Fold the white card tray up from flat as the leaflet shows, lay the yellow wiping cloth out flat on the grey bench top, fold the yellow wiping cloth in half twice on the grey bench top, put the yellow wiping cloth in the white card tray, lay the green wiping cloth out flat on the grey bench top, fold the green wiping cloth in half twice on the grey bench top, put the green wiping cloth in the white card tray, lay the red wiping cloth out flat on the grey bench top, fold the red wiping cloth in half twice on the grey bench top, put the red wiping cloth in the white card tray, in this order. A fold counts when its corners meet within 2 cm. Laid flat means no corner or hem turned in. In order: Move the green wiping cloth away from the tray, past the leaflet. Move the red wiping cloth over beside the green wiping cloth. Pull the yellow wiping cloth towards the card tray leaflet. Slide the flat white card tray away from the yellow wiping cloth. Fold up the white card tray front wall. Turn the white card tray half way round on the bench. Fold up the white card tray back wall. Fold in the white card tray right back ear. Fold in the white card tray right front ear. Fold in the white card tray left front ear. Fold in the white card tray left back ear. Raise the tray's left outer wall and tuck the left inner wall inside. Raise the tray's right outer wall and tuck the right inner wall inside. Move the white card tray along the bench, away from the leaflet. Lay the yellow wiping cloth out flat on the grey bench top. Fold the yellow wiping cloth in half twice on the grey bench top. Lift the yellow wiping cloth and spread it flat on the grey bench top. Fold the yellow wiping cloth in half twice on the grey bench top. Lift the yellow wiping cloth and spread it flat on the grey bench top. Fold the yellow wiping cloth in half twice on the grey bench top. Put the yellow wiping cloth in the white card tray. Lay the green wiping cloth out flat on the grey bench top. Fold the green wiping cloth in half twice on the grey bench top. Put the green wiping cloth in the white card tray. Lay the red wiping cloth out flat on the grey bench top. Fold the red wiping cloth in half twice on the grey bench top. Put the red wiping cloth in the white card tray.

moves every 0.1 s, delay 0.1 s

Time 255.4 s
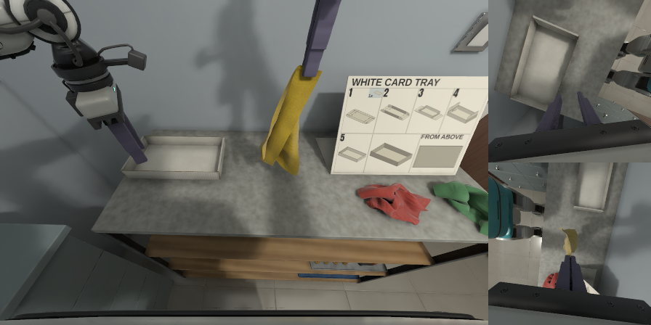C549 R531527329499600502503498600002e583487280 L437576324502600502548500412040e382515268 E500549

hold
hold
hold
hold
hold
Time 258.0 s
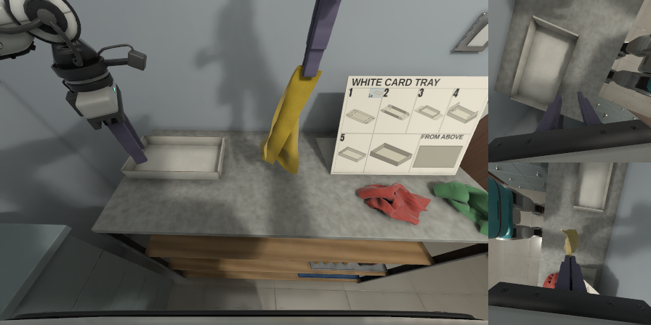C549 R531527329499600502503498600002e583487280 L437576324502600502548500412040e382515268 E500549

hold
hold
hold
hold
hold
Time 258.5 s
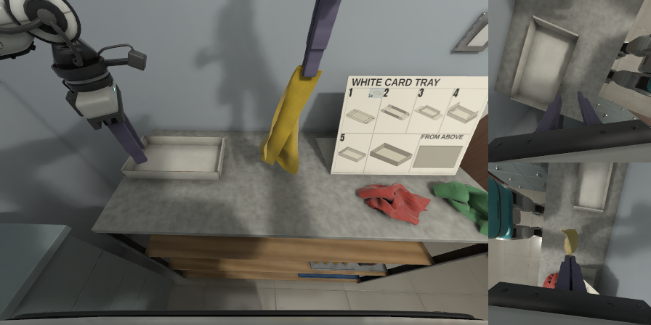C549 R531527329499600502503498600002e583487280 L437576324502600502548500412040e382515268 E500549

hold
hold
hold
R500500500500505500500 L510499503502501496500
R500500500500511500500 L520498505505501491500
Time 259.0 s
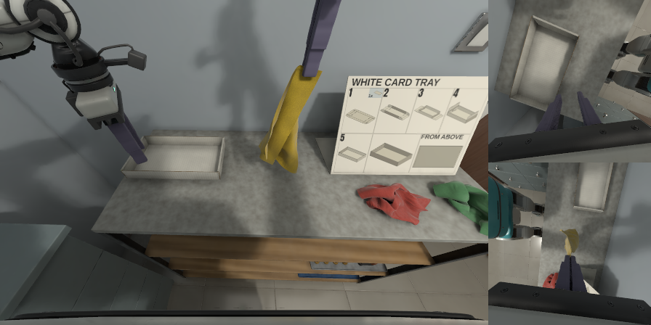C549 R531527329499600502503498600002e583487280 L438576324503600502548500412040e382515268 E500549

R500500500500513500500e499495496 L523498505505501489500
R500500500500512500500 L522498505505502488500
R500500501500512500500 L523497506505502488500
R500500501500512500500 L523497506505501488500
R500500500500512500500 L523497506505501488500
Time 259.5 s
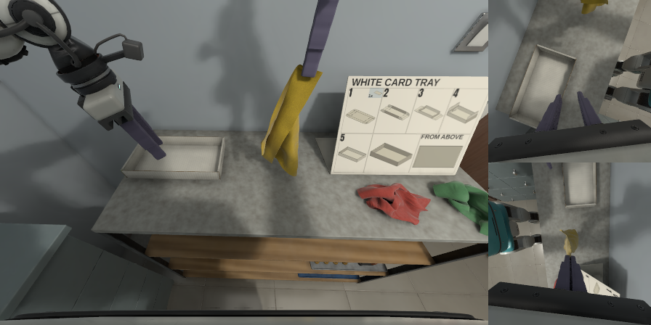C549 R532527330499600502527498596002e582485279 L451574327523597511545499411040e380518266 E500549

R500500499500513500500 L522498505506502488504
R500500499501513500500 L521498505506502489500
R500500500501512500500 L522497505505502489500
R501500500500512500500 L523497505505501488500
R500500500500512500500 L522498505505501488500
